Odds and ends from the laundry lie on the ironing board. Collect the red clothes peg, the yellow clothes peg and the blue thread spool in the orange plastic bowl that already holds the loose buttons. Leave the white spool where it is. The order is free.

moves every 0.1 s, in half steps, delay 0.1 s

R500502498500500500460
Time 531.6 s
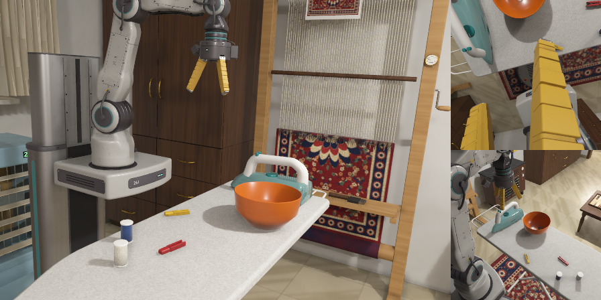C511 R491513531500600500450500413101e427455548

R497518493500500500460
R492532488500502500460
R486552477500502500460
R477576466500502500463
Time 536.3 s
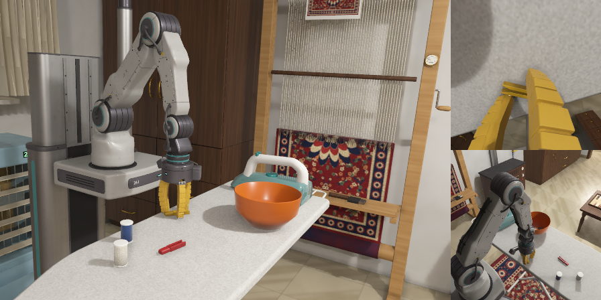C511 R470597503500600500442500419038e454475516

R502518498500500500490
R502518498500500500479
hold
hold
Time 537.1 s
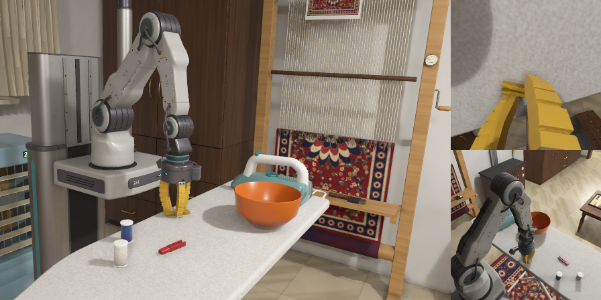C511 R469597503500600500442500419022e454475516

hold
hold
hold
R498498500
R500482498
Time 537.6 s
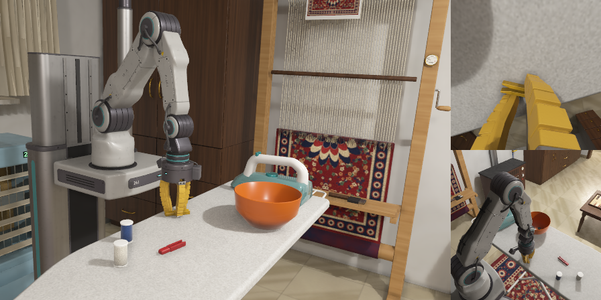C511 R470597503500600500442500419021e454474516

R505462497
R513448496
R529434495
R548430494
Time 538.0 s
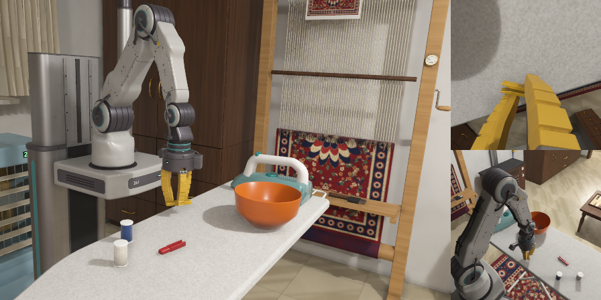C511 R471588503500600500442500419021e448468522

R569440489
R586454482
R603472479
R611486480
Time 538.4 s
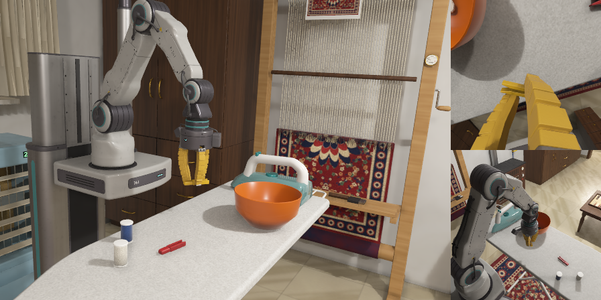C511 R485572501500600500442500419021e446466527

R613492483
R609496482
R609498480
R609502480
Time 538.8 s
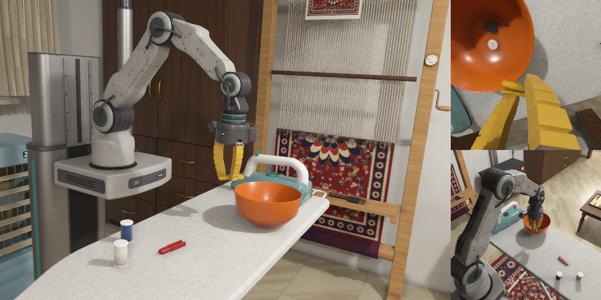C511 R509567497499600500442500419021e459474525

R600508483
R584516486
R555522489
R530526493
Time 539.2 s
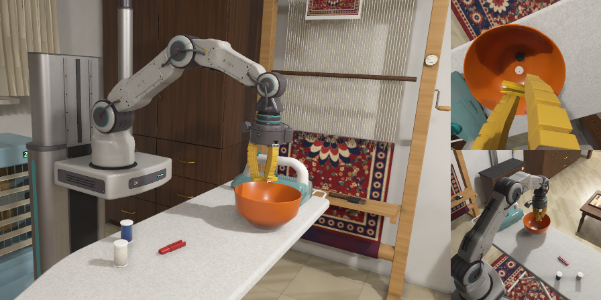C511 R530567493499600500442500419021e473490521

R511520496
hold
hold
hold
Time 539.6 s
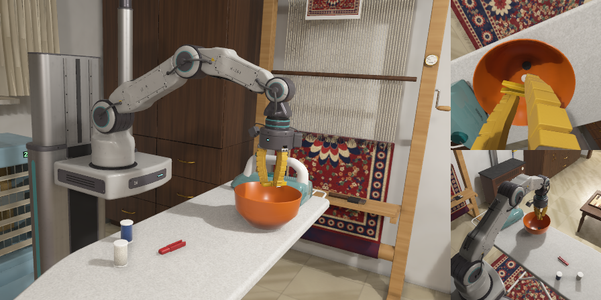C511 R534569493500600500442500419021e476494520

hold
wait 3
R498522500
R498538500
R498562500
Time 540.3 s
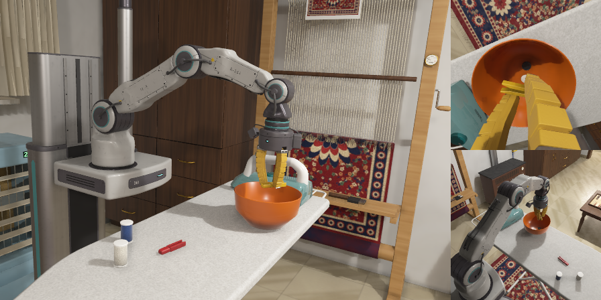C511 R534571493500600500442500419021e476494520

R498578498
R500584498
R500580500
R500568500
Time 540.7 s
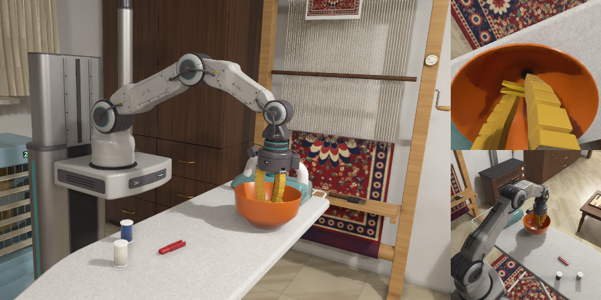C511 R534585493500600500442500419021e479499519

R500554500
R498540498
R497530495500500500515
R497520495500500500509
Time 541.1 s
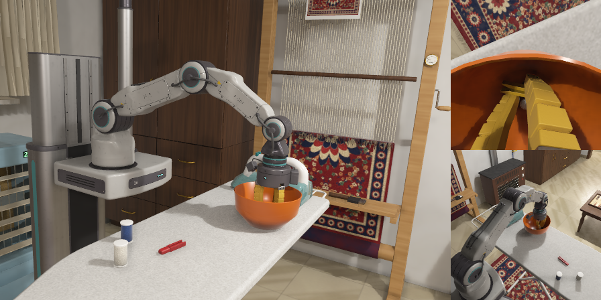C511 R534594493500600500442500419021e481504518

hold
hold
hold
hold
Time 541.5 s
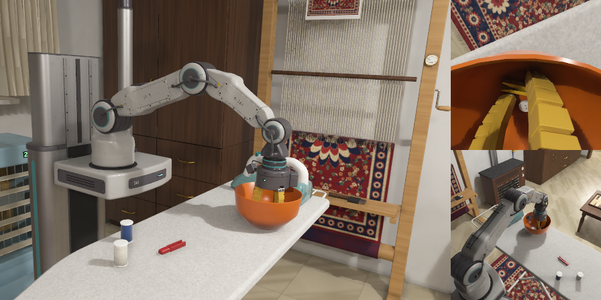C511 R534595492500600500442500419033e481505518

hold
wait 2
R498494500
R498474500500500500526
R494448499
